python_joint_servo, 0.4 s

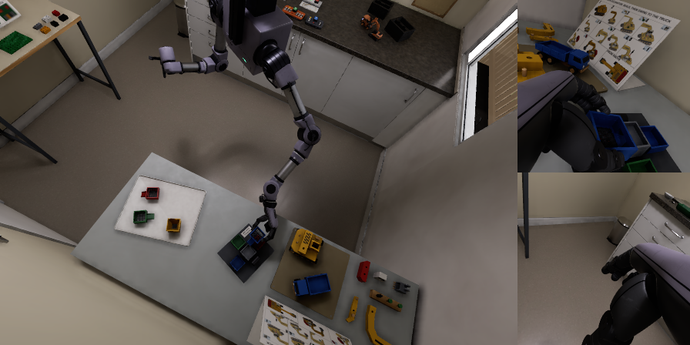R joints -3 2 114 -40 -115 104, 333 -393 91, 15 -8 -99, -45 -89 0, 96, tips 15 -12 123, 26 105 124, 5 106 125, -16 106 122, -40 102 103. L joints -21 54 75 -23 -34 169, 419 737 95, 80 14 -58, 17 -98 -1, 49, tips 16 -13 125, 23 -77 125, 5 -77 125, -12 -43 56, -28 -40 51. Torso joints 602. Base. Camera 688 832 1252, -35 -28 -90, -81 57 14
right.servo_j([-0.055, 0.030, 1.992, -0.692, -2.011, 1.809])
right.gripper.move(0.096)
right.move_thumb(0.015, -0.012, 0.123)
right.move_index(0.026, 0.105, 0.124)
right.move_middle(0.005, 0.106, 0.125)
right.move_ring(-0.016, 0.106, 0.122)
right.move_little(-0.040, 0.102, 0.103)
left.servo_j([-0.362, 0.942, 1.305, -0.410, -0.595, 2.949])
left.gripper.move(0.049)
left.move_thumb(0.016, -0.013, 0.125)
left.move_index(0.023, -0.077, 0.125)
left.move_middle(0.005, -0.077, 0.125)
left.move_ring(-0.012, -0.043, 0.056)
left.move_little(-0.028, -0.040, 0.051)
torso.move(0.602)
base.move(0.000, 0.000, 0.000)

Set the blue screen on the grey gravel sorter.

right.servo_j([-0.056, 0.029, 1.992, -0.692, -2.010, 1.809])
left.servo_j([-0.153, 0.859, 1.162, -0.369, -0.553, 2.709])
left.gripper.move(0.035)
left.move_thumb(0.020, -0.059, 0.109)
left.move_index(0.021, -0.052, 0.119)
left.move_middle(0.005, -0.054, 0.117)
left.move_ring(-0.012, -0.043, 0.055)
left.move_little(-0.028, -0.041, 0.051)
